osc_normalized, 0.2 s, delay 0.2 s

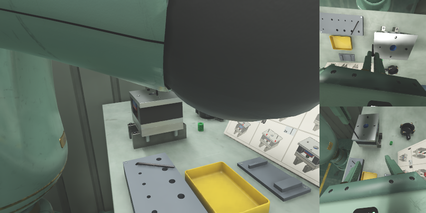R 511 -116 248, -23 67 -70, 95 32 0, 70. L 402 17 275, 0 0 -100, 15 99 0, 9. Base. Camera 265 -479 287, 26 92 -27, 95 -29 -7

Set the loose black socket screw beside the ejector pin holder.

[0.000, 0.000, 0.000, 0.000, 0.000, 0.000, -0.27, -0.080, -0.142, -0.022, 0.007, 0.001, 0.088, 1.00, 0.000, 0.000, 0.000]
